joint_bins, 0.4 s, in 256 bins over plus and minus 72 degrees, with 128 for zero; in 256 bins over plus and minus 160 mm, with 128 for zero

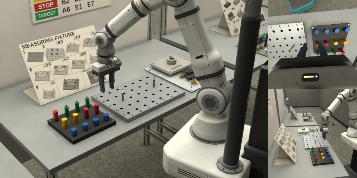R joints -7 19 114 0 47 21, 517 54 165, 0 0 -100, 25 97 0, 38. Torso joints 535. Camera -390 1185 949, 49 -72 -48, -83 -56 0

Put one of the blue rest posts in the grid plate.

124 135 133 128 116 132 89 128
